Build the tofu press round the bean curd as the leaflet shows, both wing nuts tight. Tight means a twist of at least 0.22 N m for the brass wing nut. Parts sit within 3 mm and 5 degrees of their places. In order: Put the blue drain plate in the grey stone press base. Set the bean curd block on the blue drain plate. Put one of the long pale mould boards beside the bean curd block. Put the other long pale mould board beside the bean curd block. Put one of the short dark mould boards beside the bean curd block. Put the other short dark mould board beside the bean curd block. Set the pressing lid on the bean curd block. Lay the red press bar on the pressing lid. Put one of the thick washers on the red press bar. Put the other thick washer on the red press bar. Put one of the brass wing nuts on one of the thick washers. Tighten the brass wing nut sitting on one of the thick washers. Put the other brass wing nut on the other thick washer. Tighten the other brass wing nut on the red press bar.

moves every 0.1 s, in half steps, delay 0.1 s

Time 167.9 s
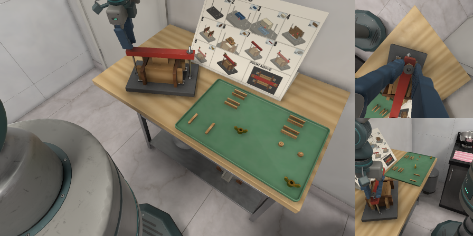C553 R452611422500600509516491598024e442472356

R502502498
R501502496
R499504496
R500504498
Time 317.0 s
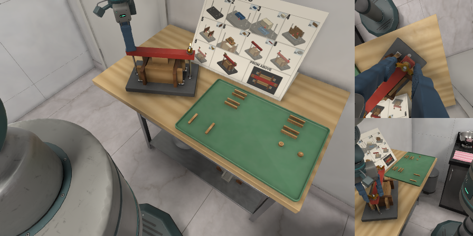C553 R450613424499600500474500597040e442477360

R501496496500504500500
R503496497500508500500
R503496497500510500500
hold
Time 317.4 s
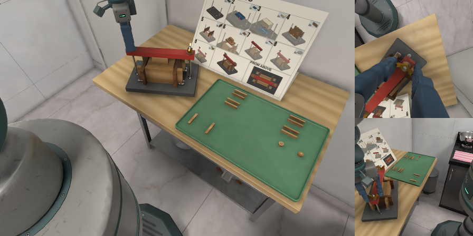C553 R450613424499600500478500598040e442477360

R503496497500504500500
R503496496500504500500
R503496496500504500500
R503496496500504500500
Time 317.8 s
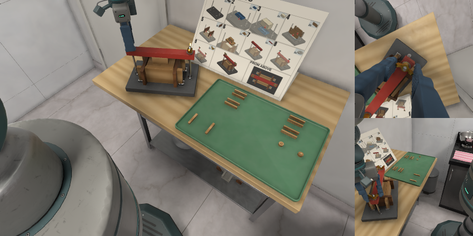C553 R450613424499600500481500598040e442477360

R503496496500506500500
R503496496500508500500
R503496496500508500500
R503496496500510500500
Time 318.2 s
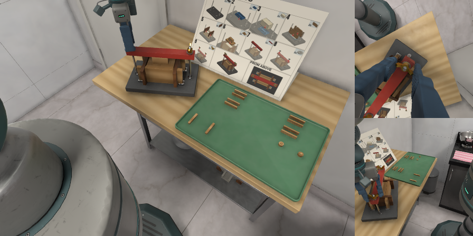C553 R450613424499600500485500599040e442477360

R503496496500510500500
R502496496500510500500
R502496496500510500500
R502496496500508500500
